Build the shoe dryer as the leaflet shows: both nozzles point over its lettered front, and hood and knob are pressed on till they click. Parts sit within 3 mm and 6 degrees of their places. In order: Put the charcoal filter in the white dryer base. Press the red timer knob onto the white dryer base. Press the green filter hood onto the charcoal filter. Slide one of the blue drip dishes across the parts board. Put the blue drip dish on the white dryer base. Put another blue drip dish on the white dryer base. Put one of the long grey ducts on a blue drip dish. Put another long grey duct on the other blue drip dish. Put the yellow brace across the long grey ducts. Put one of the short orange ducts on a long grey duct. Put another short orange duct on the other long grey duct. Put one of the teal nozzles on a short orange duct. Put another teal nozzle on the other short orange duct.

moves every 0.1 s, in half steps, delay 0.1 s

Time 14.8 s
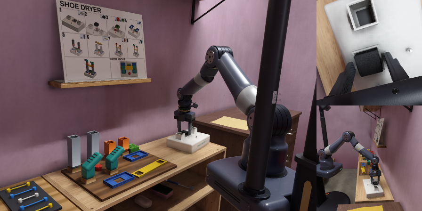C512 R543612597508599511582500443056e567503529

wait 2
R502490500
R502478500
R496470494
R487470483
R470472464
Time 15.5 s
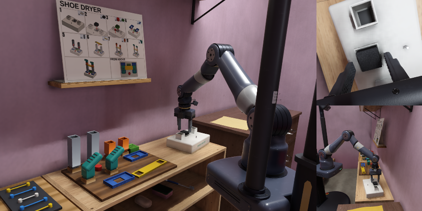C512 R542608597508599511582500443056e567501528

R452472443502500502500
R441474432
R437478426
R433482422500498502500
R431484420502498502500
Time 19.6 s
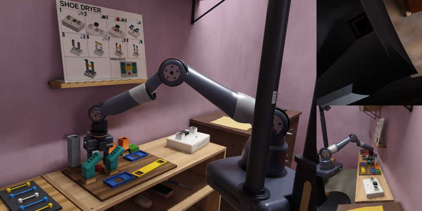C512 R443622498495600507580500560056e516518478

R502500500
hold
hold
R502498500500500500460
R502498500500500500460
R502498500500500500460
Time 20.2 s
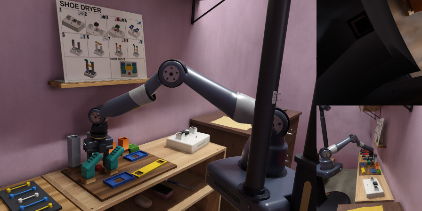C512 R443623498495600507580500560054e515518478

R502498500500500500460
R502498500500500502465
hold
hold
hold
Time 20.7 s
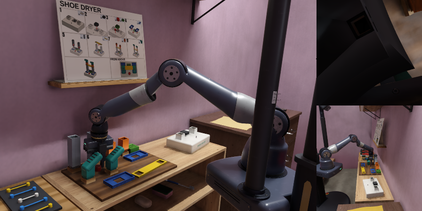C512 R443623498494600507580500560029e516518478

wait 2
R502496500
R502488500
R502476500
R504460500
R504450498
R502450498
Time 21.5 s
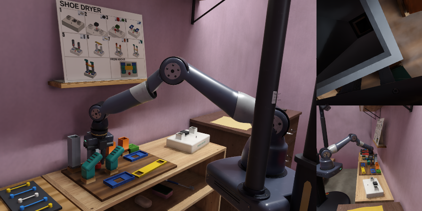C512 R443618498494600507580500560029e517515478

R502456498
R504466500
R504476500
hold
R502496500
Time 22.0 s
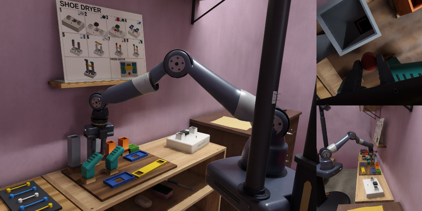C512 R443608497494600507580500560029e520510477

hold
hold
R508484503502500502500
R519466511502500504500
R536448522502500504500
R550438533504500504500
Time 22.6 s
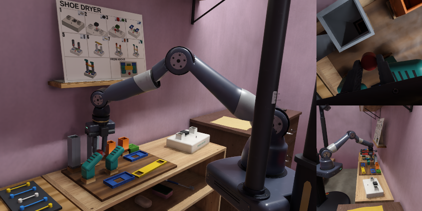C512 R445604498493599508580501560029e522506477

R563438546
R574448555
R582466561500502500500
R584484563500504500500
R585496567500508498500
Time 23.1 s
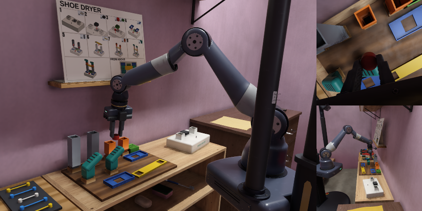C512 R462591511491599510580502559029e536490481

R582502565500510498500
R584508565500512500500
R585510569500512500500
R585510569498514498500
R587510566498514498500
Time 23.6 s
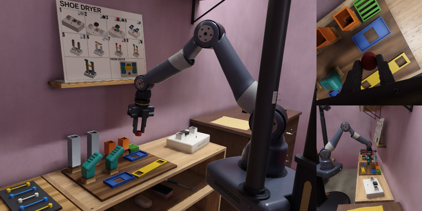C512 R484592529492599510586502552029e548483489

R587510566500514500500
R584510565500514500500
R584510563500514498500
R586510562500514498500
R586510562500514498500
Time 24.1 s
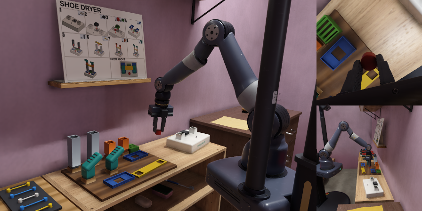C512 R507595547494599509592502540029e557481498

R588512562500514498500
R584512561500512500500
R583512567500512500500
R583512569500510498500
R583510569500506498500
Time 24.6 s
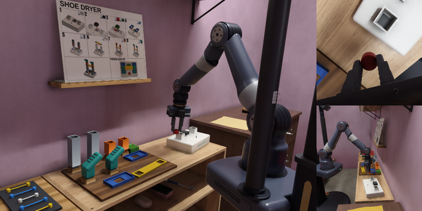C512 R530599564495599509596502528029e567482507

R585510567
R580510565
R572512557500500498500
R563512548
R546510533
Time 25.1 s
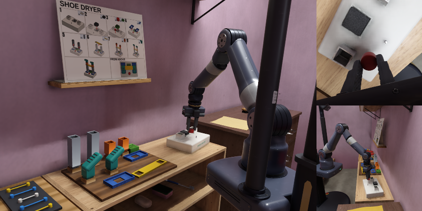C512 R552602582497600508597501526029e576487518

R533510520
R516512507
R506512502
hold
R500500498
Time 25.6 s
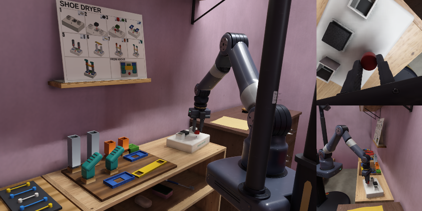C512 R559606587497600508597500526029e579490522

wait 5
R502500498
hold
hold
R500498498
hold
R500500498
R502506500500500498500
R502512500
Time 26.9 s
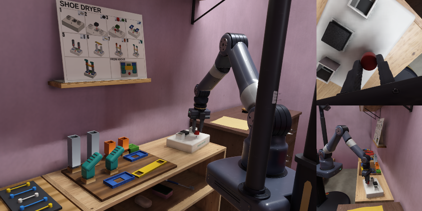C512 R559606587497600509597500526029e579490522

R502514500
R502514498
R502514498
R502514498
R502516498
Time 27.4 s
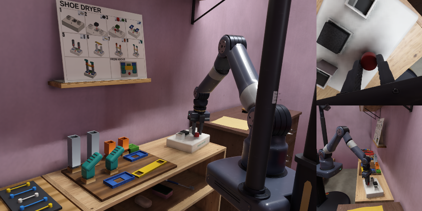C512 R559610587498600509597500526029e578492524

R502512496
R502508496
R504508496
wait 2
R502506496
R502502498
R504500498
R504498498
hold
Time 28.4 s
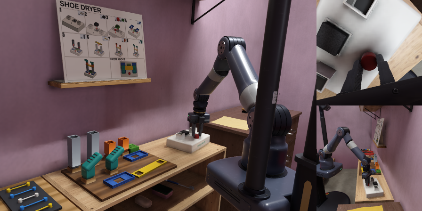C512 R559612587498600509597499526029e577493525

hold
R504498498500500500528
hold
hold
hold
R500498498
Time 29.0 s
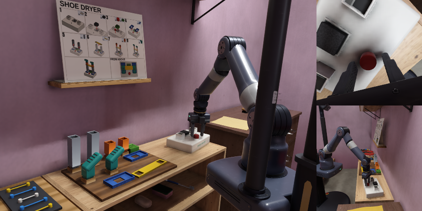C512 R559612587498600509597499526053e578493525

hold
hold
hold
R500482498500502500526
R496466496502506502500
R477456491504514502500
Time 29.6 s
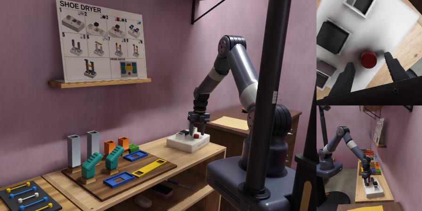C512 R559609587498600509597500525061e578492524

R457458481504522502500
R430470471506528502500
R411486462506534502500
R401500458508536499500
R403510458508536499500
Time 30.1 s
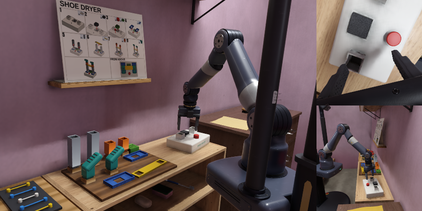C512 R542602580500599514600500500083e571487516

R409516460508538499500
R413516462508538499500
R411518464508536499500
R409522464508538499500
R408524466508538497500
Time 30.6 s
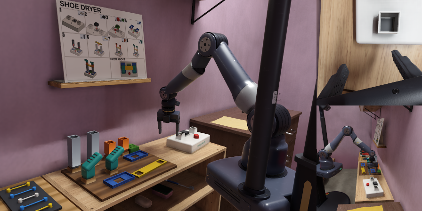C512 R516607570508598521594499466083e555491511

R408522470508538497500
R408524476508536497500
R407526482508534497500
R417522485506528498500
R433516488504520498500
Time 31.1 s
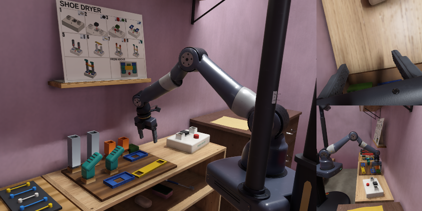C512 R491614564519595523578500437083e536506508

R455510491502512500500
R472506494500508500500
R486502497
hold
hold
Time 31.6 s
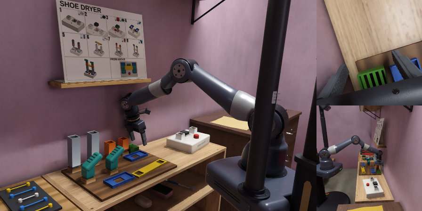C512 R481616562522595522571499430083e529518508

hold
hold
R504498502
hold
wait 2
R491504489
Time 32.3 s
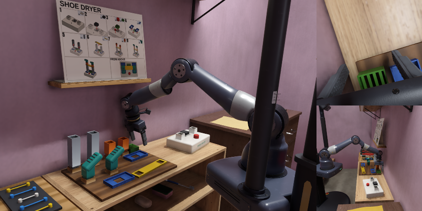C512 R481616562522595522572500430083e529517508

R480508475
R472514466
R470514466
R474512472
R485508479
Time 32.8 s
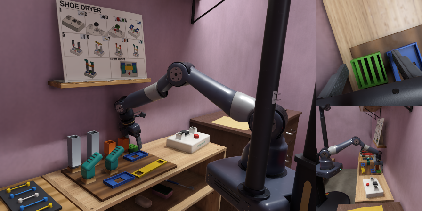C512 R475620555522595522572499430083e525521505

hold
R500500496
hold
hold
R502498498502500500460
R502498498502500500460
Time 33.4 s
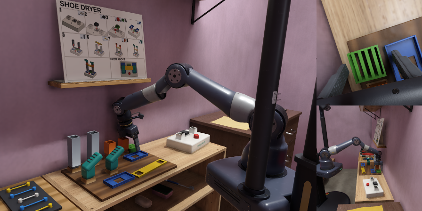C512 R473621554522595522572500430082e524522503

R502498500500500502460
R502498500500500502460
R502498500500500500460
R502498498500500500490
R502498500500500500490
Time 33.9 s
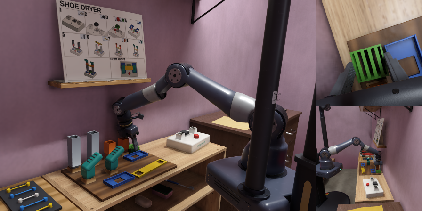C512 R473621553522595523572500430055e524522503

R502498500500500500490
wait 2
R502496500
R504486500
R506472502502498502500
R514466507504496504500
R525466510506494506500
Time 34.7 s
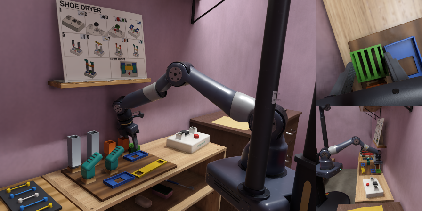C512 R473618554521595523572501431055e525520503

R525474508506496506500
R520482505504498502500
R512492503502498500500
hold
hold
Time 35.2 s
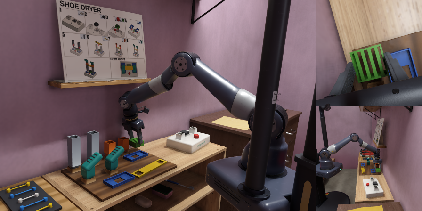C512 R478613556517594528574506433055e529511502

hold
R516494503
R533488510502498502500
R553480521504494504500
R570474527506492504500
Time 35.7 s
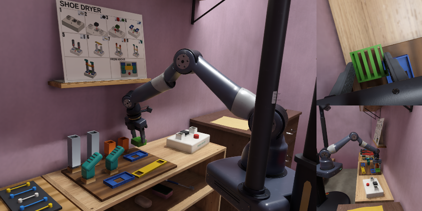C512 R483611557516594529575507434055e531508503

R583470537504494504500
R589468542504494502500
R587468548502494498500
R586466550500494498500
R584466555498496498500
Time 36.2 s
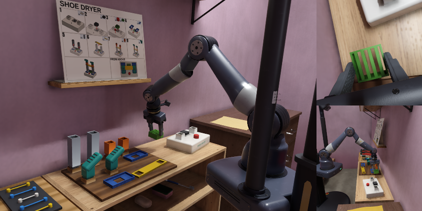C512 R505603569513594533579510440055e545495505

R584468557498496496500
R582478559496496494500
R580486561496498494500
R578492563496498496500
R576498563494498496500
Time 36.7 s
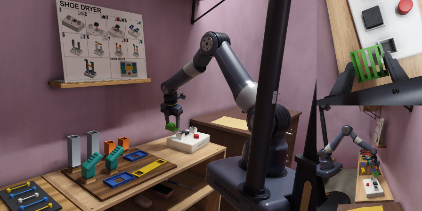C512 R527598584515594530581505442055e557491512

R572504557494498496500
R559508546
R542510531498500496500
R529512520
R515512509
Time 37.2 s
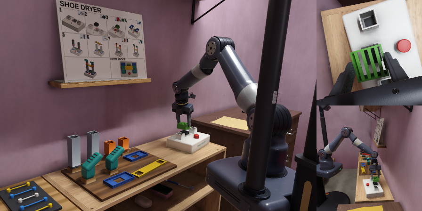C512 R542600597518595526582500443055e565494521

R504510502500500500500
hold
hold
hold
hold
R506510500499500508500
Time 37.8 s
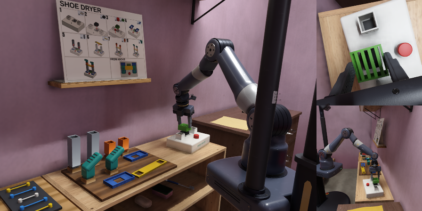C512 R543602598518595525582500443055e565496522

R510520501497500514500
R510522501497500516500
R508516499497500514500
R506512498499500510500
R502512498
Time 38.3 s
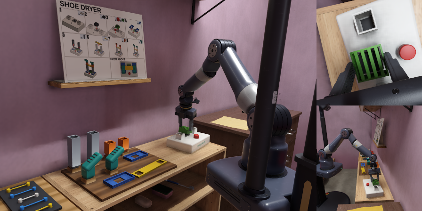C512 R545606598508597523582507443055e568496525

R494508498
R488502497500500498500
R488500497501500490500
R492502495503500482500
R496502496503500486500
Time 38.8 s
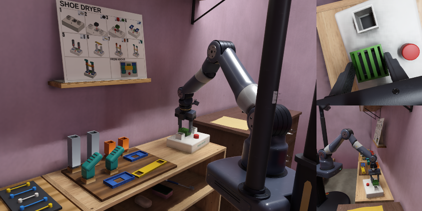C512 R544608598510597524582506443055e566498525

R500504498502500494500
R502508498500500498500
R502510498
R502508498
R502510498
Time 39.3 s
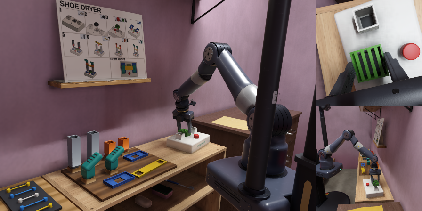C512 R544610598518595526582500443055e564500525

hold
hold
R502506498
R504500498
R504498498
R504496498
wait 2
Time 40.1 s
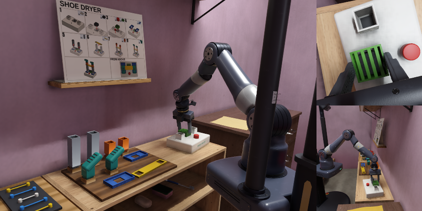C512 R544610598517595526582500443055e564500525

R504496498500500500528
hold
hold
hold
hold
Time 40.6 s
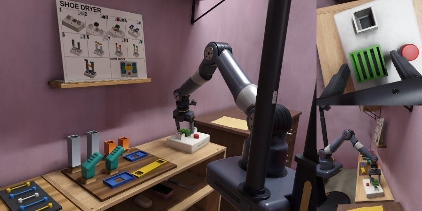C512 R544610598517595526582500443082e564499525

hold
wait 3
R500486500
R498474498
R489472487498500500500
R478480471496502500500
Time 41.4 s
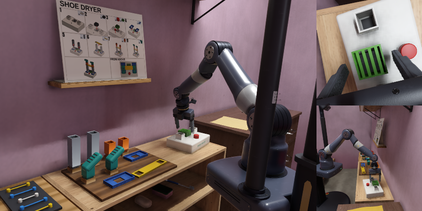C512 R543606598517595525582500443083e564498524

R459484451494504502500
R442488434490504505500
R431492424488504507500
R429500423489504509500
R427508423489504509500
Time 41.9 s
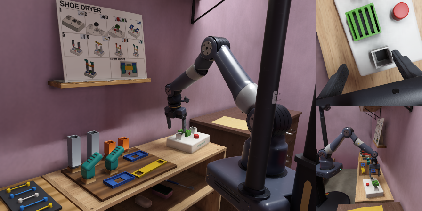C512 R529603583515597518580499440083e559495518

R425514421489504509500
R423518423489504509500
R425518427489504511500
R425518429489504511500
R427518429489504509500
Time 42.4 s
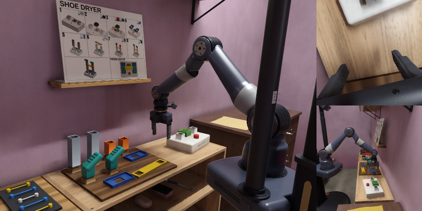C512 R508608562507600507578499437083e550495511

R425520431491504509500
R430520438493504509500
R440518446494502506500
R451514453
R466510466
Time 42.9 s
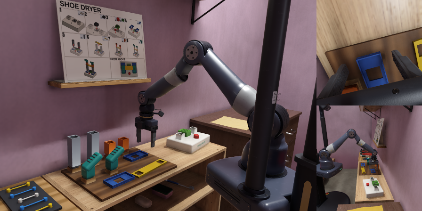C512 R489613546501600500576499435083e540500506

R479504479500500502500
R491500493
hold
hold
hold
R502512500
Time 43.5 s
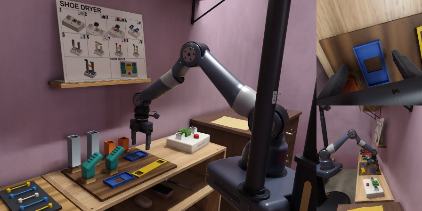C512 R484615542500600500576500435083e537501504

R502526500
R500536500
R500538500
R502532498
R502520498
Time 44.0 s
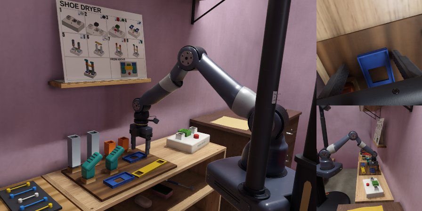C512 R484622542500600500576500435083e535506506

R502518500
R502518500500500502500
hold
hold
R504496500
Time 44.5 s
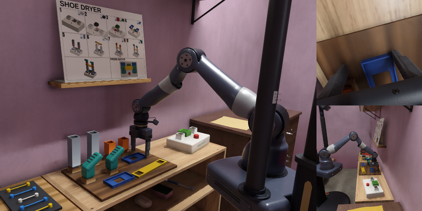C512 R484623542501600498576498435083e534507506

R504478498502500504500
R503472490497500510500
R503478480489500513500
R503490478487500513500
R503496484489500511500
